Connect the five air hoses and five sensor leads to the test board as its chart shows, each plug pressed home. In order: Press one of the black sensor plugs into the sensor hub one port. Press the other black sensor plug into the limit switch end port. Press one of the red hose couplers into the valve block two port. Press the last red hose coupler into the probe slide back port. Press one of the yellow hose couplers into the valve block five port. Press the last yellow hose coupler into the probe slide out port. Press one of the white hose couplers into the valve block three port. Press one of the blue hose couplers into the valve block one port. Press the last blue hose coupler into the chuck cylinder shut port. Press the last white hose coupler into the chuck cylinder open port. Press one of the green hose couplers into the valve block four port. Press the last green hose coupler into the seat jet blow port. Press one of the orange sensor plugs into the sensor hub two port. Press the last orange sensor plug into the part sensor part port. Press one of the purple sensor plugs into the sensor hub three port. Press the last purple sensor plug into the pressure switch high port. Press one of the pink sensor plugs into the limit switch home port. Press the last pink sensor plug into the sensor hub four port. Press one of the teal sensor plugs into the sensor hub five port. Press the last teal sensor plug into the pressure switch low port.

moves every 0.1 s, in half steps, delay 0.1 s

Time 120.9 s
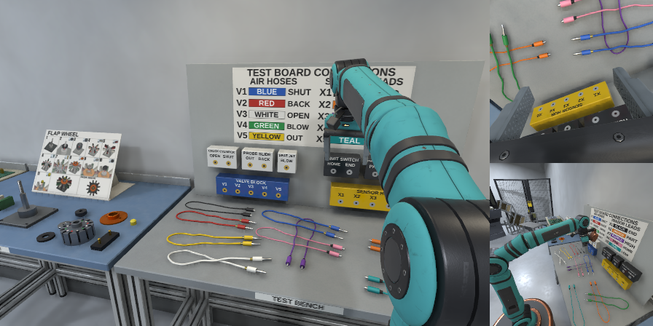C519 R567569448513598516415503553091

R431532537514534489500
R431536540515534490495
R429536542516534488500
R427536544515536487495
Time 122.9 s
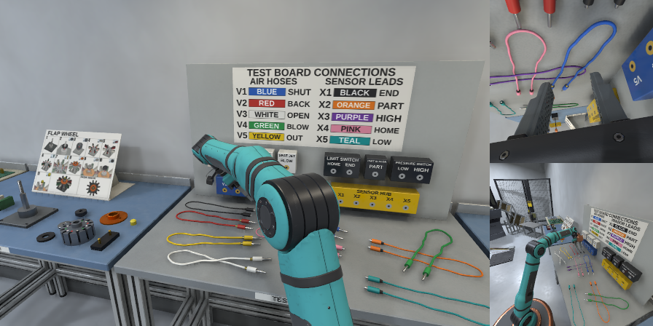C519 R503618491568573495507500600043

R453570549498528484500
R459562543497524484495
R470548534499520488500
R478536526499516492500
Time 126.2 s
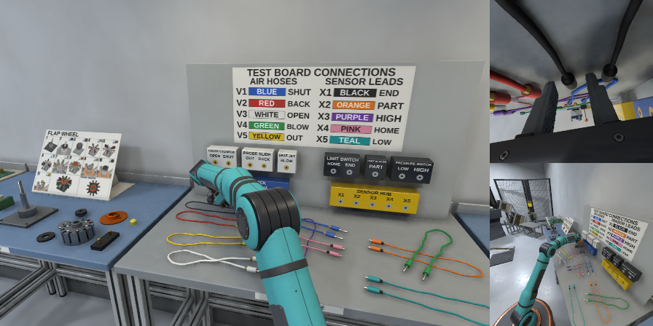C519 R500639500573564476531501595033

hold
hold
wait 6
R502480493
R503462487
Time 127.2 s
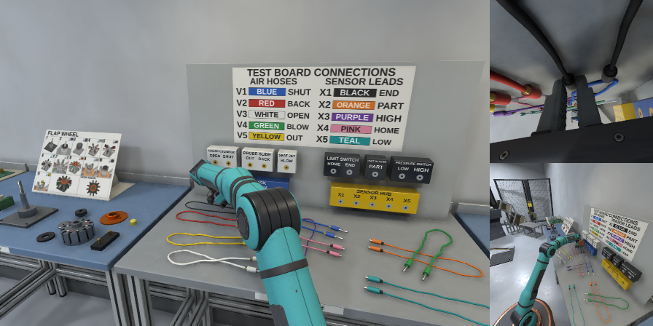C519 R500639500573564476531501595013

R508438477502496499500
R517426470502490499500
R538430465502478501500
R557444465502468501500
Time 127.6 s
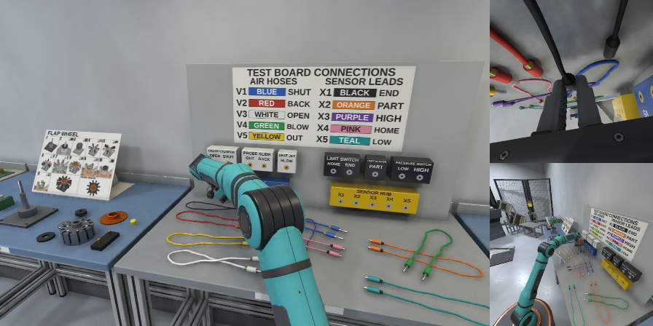C519 R502629496574564479528500596013

R573460468500462502500
R577470475500460500500
R578478478500458500500
R577482479502458500500
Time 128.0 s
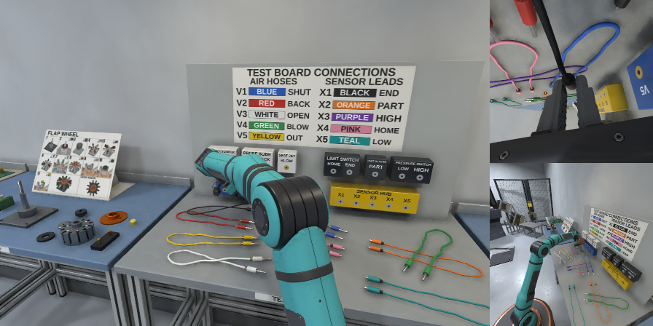C519 R513622491576565494508500600013

R579484476502458500500
R580484477502460500500
R580490480500460500500
R580492483500458500500
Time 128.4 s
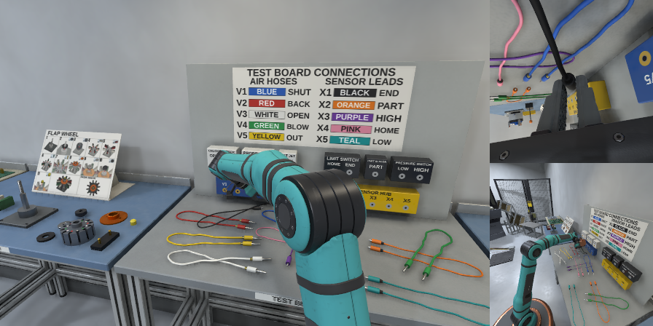C519 R528620487575565515480500598013

R582494484500458500500
R580492484500458500500
R582492488502458501500
R581496492502458501500
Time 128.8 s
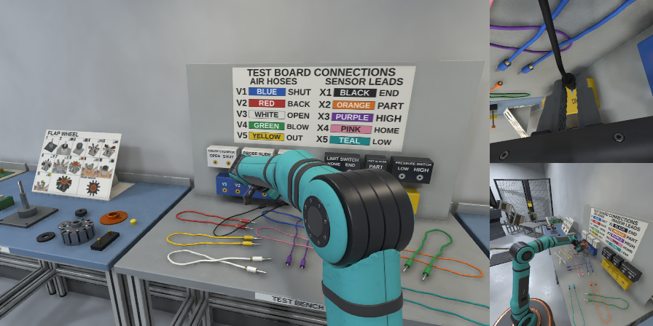C519 R541619485569565531458501591013

R580500492502458501500
R578504489500460500500
R577504487501460498500
R577504486501460499500
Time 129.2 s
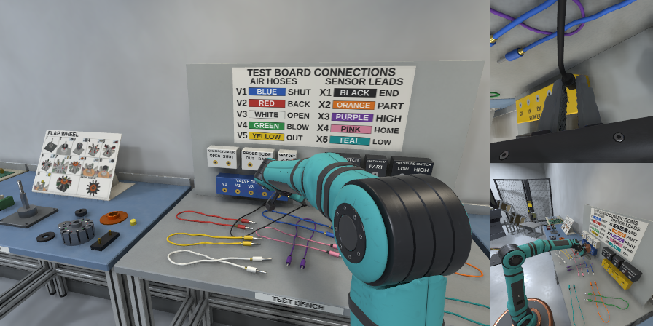C519 R557620483558565550434501575013

R575504488501458501500
R575506488501458502500
R572508488501458502500
R567510489500460500500
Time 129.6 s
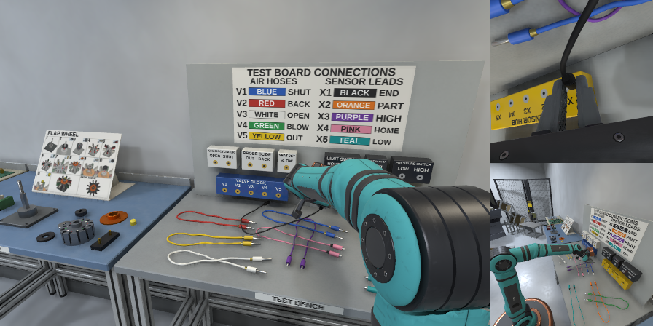C519 R569621482545565562419500559013

R560510496500462500500
R555510504500464500500
R549508523502470499500
R540504541502476499500
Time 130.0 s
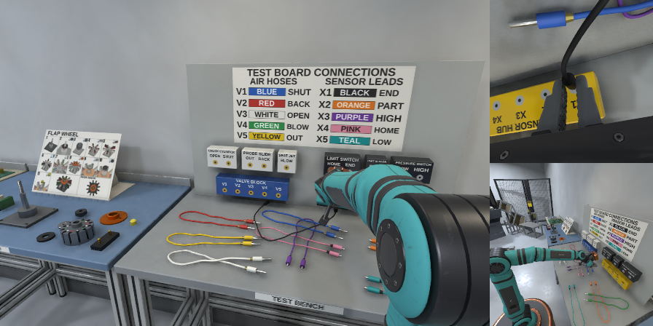C519 R580623481529565570407500537013

R528504550500484500500
R519502547500490500500
R511500528500494500500
R505498511
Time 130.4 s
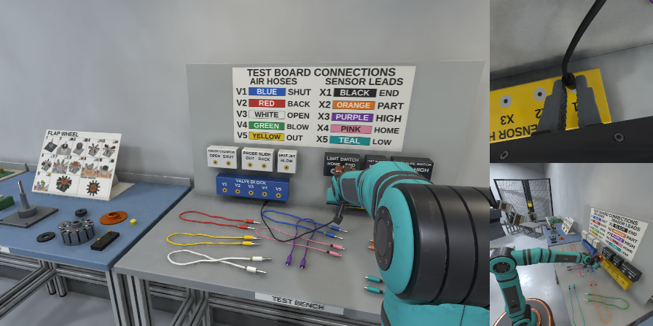C519 R586625489520565573404500526013

hold
hold
hold
hold
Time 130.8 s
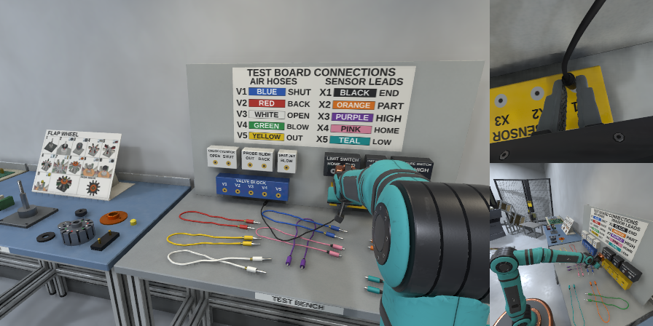C519 R586625491519565574403500525013

hold
R496498499
hold
hold
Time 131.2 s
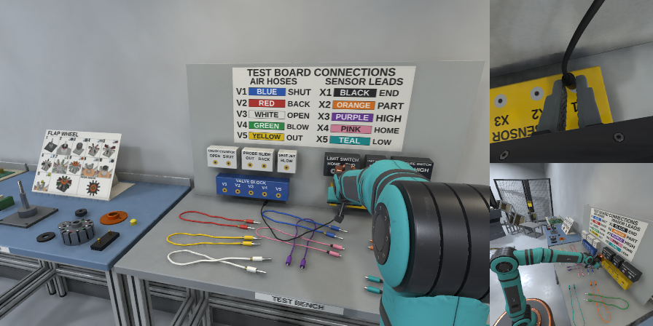C519 R586625491519565574403500525013

hold
hold
hold
hold
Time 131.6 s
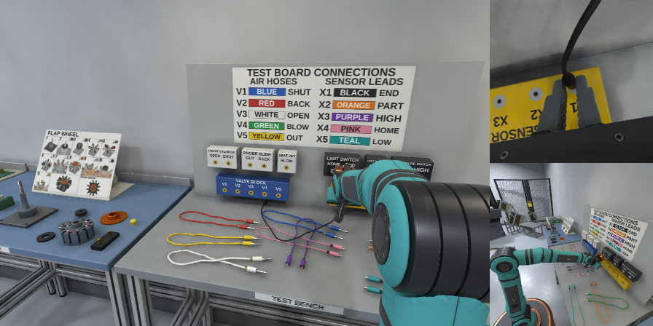C519 R586625491519565574403500525013

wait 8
R500498500
R502500502
R503502503
R504502507
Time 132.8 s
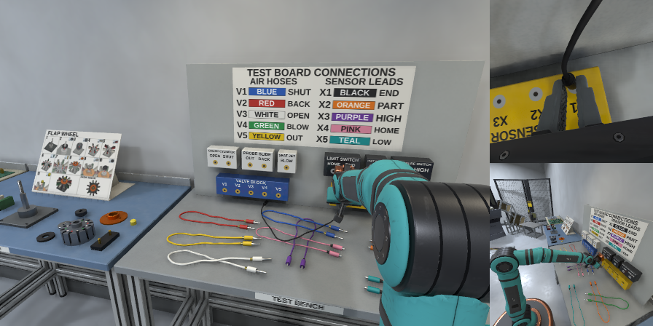C519 R586625491519565574403500525013

R502500510
R502498510
R502496510
R502496508
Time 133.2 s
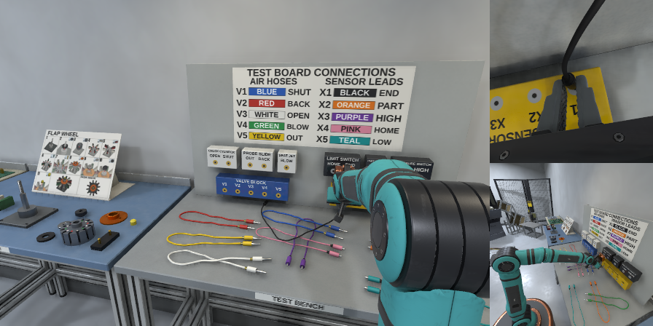C519 R587626493519565574403500525013

R502496508
R504498507
R504498507
R501498506
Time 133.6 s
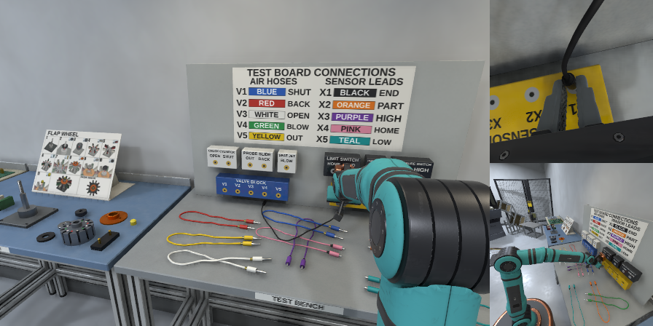C519 R587626495519565574403500525013

R501500506
R502500508
R502500510
R504500509
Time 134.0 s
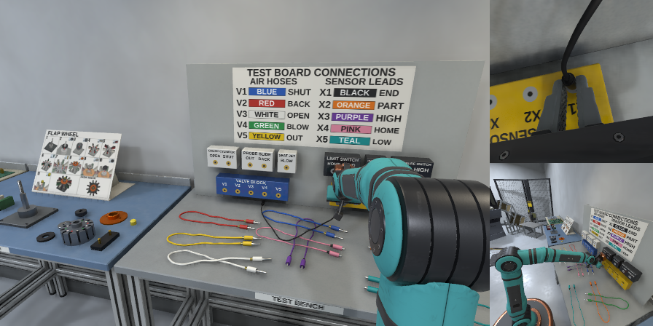C519 R587625496519565574403500525013

R504500509
R504500511
R504498511
R504498509
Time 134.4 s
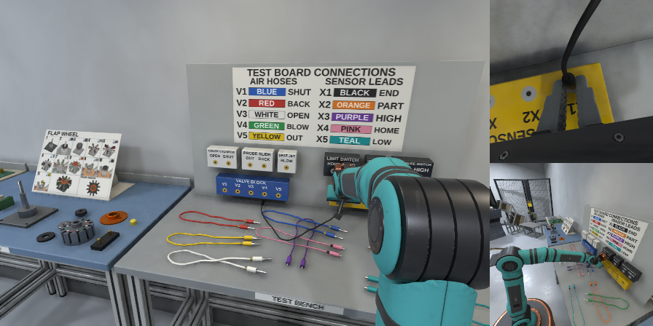C519 R587625497519565573403500525013

hold
R500498498500500500500
R502498498502500500500
hold
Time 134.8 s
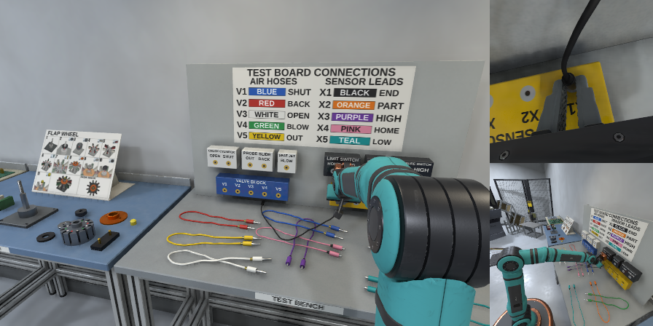C519 R588625497519566573403500525013

hold
hold
hold
hold
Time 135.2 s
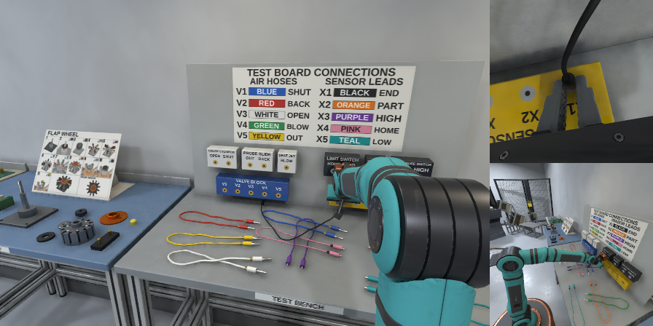C519 R588625497519565574403500525013

hold
R502498498
R501498496
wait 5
R500498498500500500500
hold
hold
hold
R502498498500500500515
R501498496
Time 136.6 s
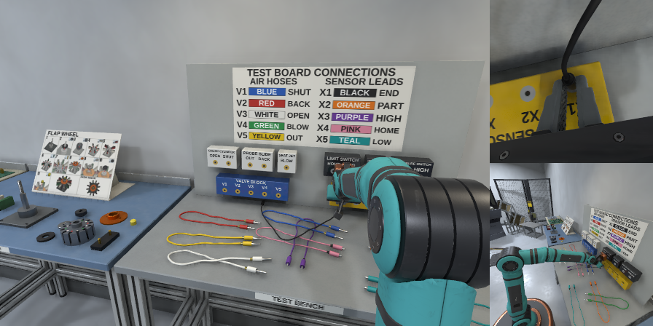C519 R588625497519565574403500525014

R501498494
hold
hold
hold
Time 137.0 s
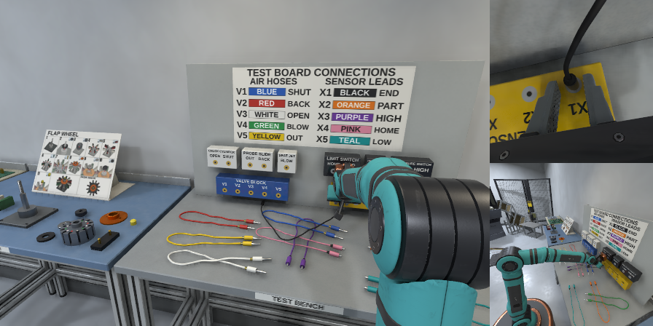C519 R588626496519565574403500525028

R499496496
R498490490
R496484480
R493476469
R490470459
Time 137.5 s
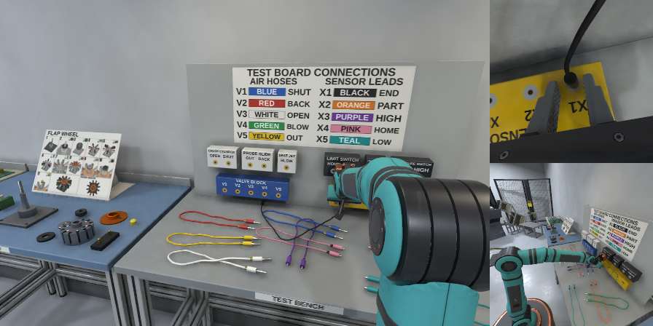C519 R587624495519565574403500525028

R488464451
R489468455
R492478471
hold
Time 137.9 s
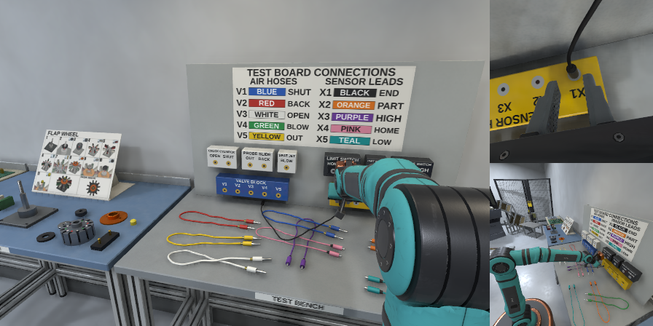C519 R586619488519565574403500525028

hold
hold
hold
R480496500
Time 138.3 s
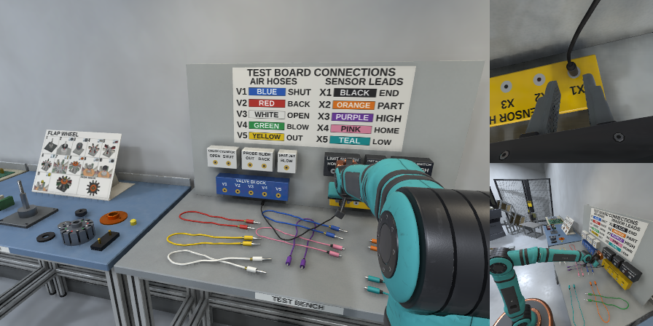C519 R585619487519565574403500525028

R458498503500500498503
R425498501
R404498501502498500496
R389500505
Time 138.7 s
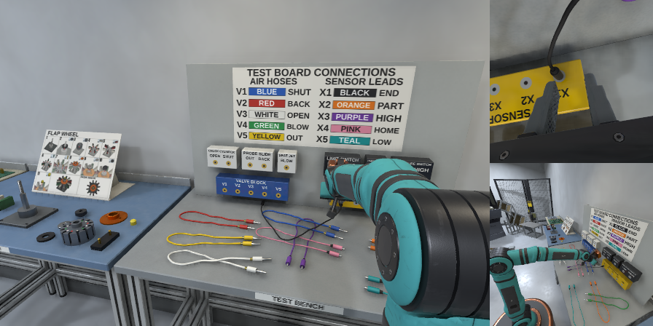C519 R574618487519565574403501525026

R382506510502496500500
R381508516
R381508517500496500500
R385506518
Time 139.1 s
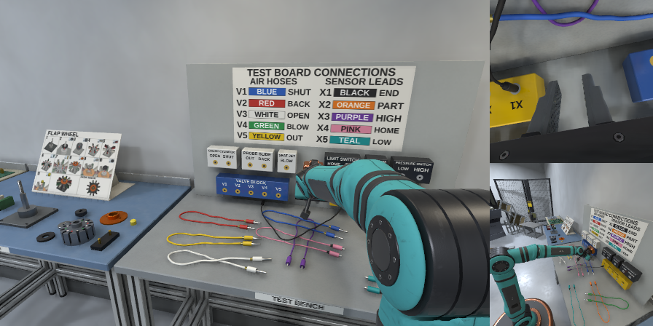C519 R556620489518564575403501523026

R388510519500496502503
R391516528500494500500
R397524537500494500494
R405532549500494500500
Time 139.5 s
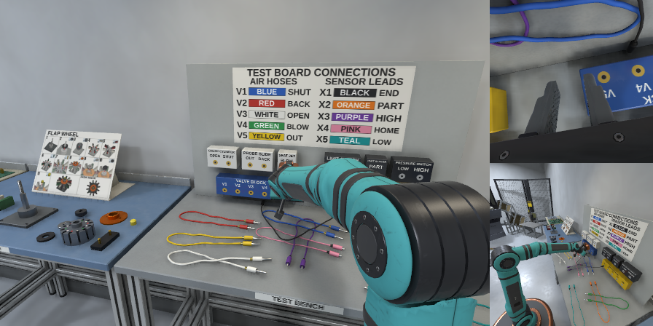C519 R536622494517564575402501521029

R414538557
R424536558500494502500
R433536553
R449528542
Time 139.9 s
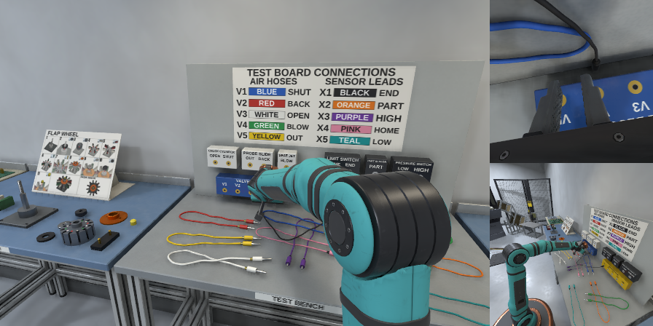C519 R519630505514564575402501518023

R462522531
R478508517502498500500
hold
hold
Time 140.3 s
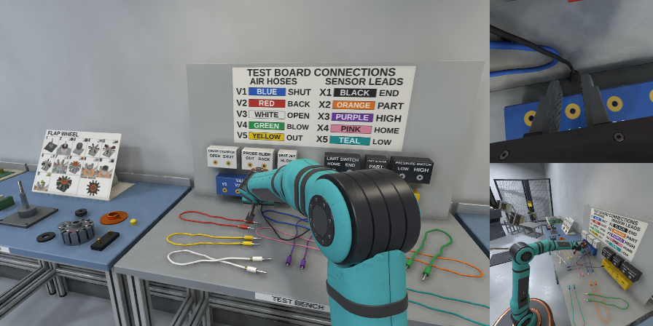C519 R514633509514564575401501517023

R502496498
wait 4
R504496498
hold
R504496498
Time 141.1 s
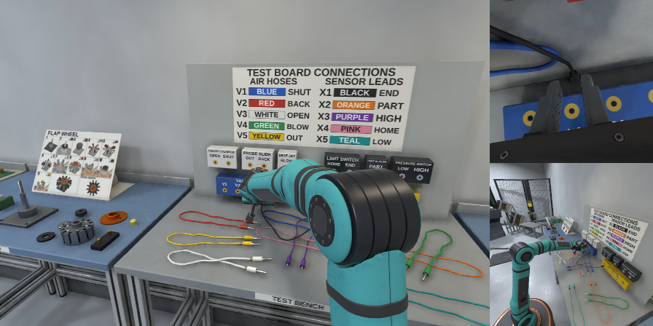C519 R514633509513564576401501517023

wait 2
R502498504
R503500512
R505508522500498502500
R505514526
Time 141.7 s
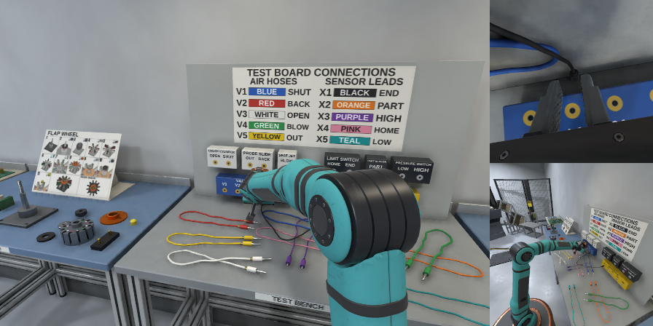C519 R514633510513564576401501517023

R505520522
R504520516
R503516508
R502510504500500500500
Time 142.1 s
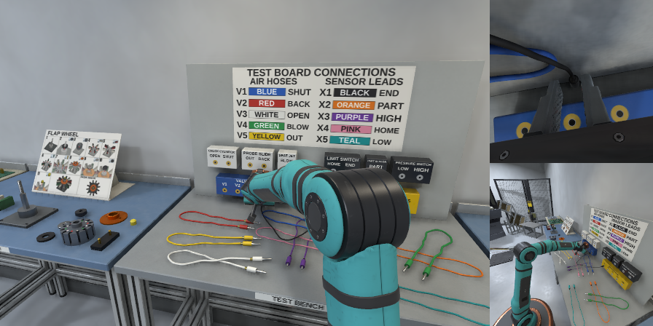C519 R515637515512564576401500516023

R502506500
hold
R502498498500500500477
hold
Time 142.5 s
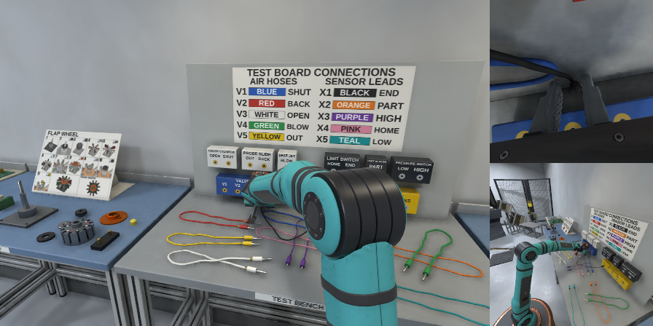C519 R515639515512564576401500516023

hold
hold
hold
hold
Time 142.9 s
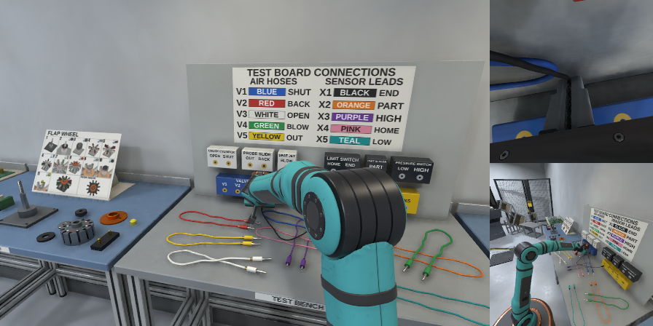C519 R515639515512564576401500516003

hold
hold
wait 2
R495496491500496500500
R488494481500492500500
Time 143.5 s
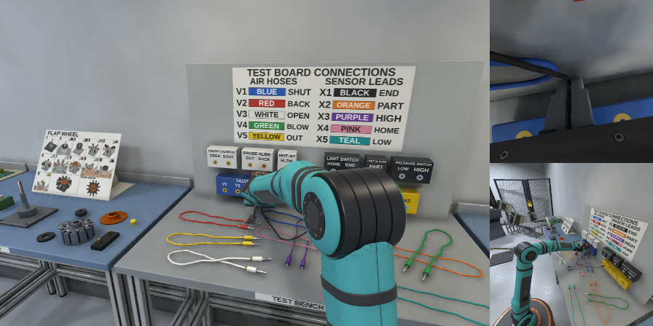C519 R515639515512564576401500516003

R476490466500486500500
R468488457500482502500
R462490453500478502500
R460496456500478502500
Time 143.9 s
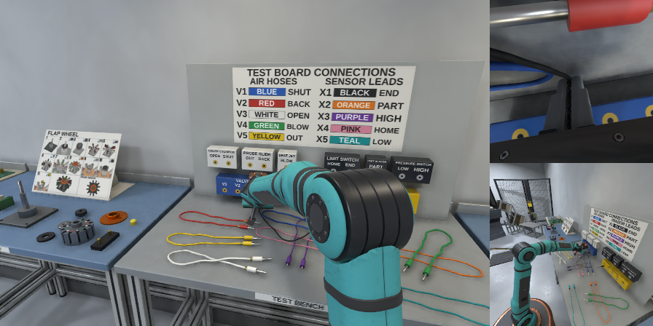C519 R511638511507564576400500509003

R460500460500478500500
R463502465500480500500
R470504472500484500500
R478504480500488502500
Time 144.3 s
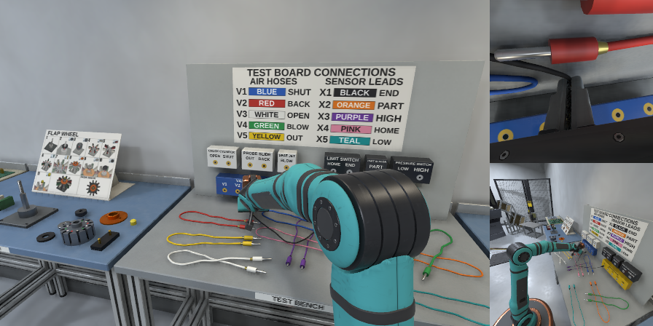C519 R503638503496564576400500494003

R487500488
R495498493500496500527
hold
hold
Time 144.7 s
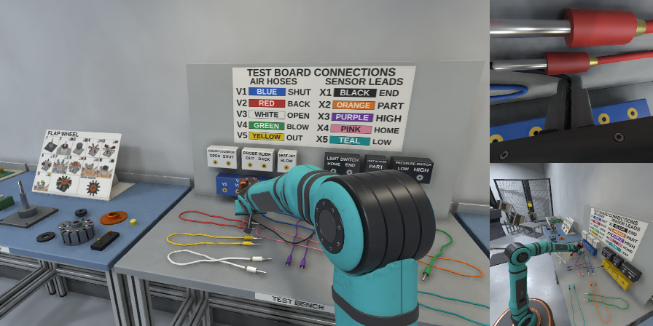C519 R501639501492564576400500490005

hold
hold
hold
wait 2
R500496500500494500500
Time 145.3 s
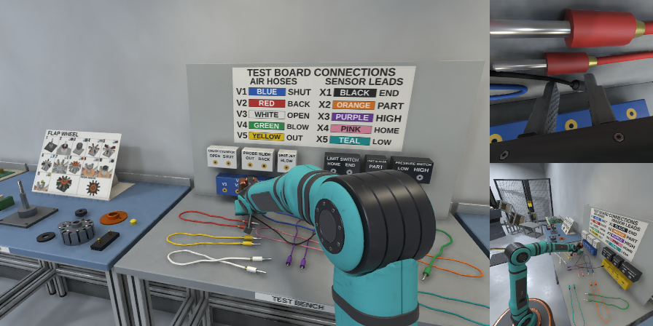C519 R501639501492564576401500490030

R497496504500486500500
R496494510500478502500
R496494513500476502500
R496492518500474500500
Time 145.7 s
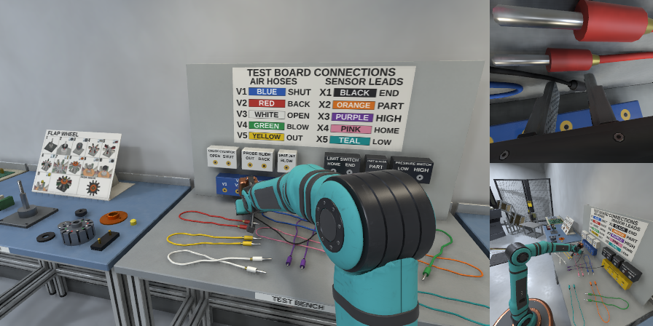C519 R500638503484565575402500479030

R495492519502470501500
R492494520502468501500
R492498523502468501500
R488500523502468501500
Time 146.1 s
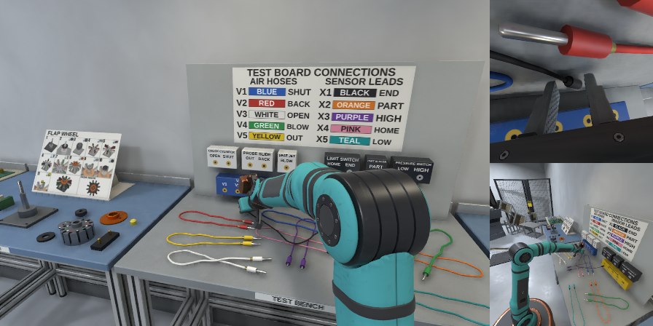C519 R499638507471564571408500462030

R491500520502472501500
R494500515500478500500
R497498510500486500500
hold
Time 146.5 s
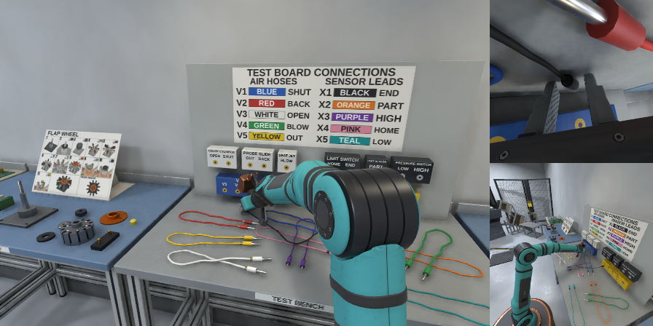C519 R497639510461564566414500449030

R501498498
hold
hold
R501496498500500500470
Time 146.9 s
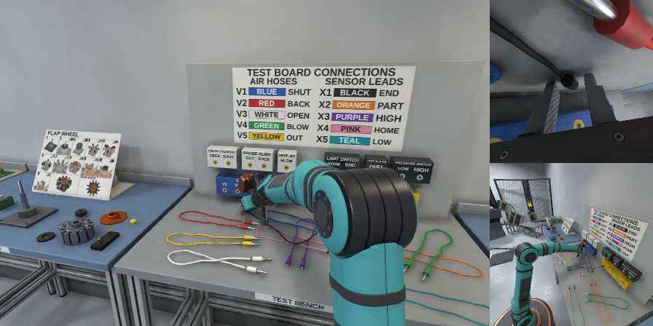C519 R497639510460564565415500448030

hold
hold
hold
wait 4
R506480492502502501500
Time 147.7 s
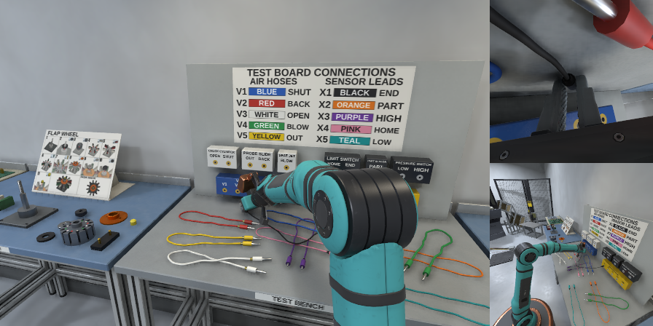C519 R497639510460564565415500448013

R508460484502506501500
R517436475502510501500
R527422470500514500500
R542420467500518500500
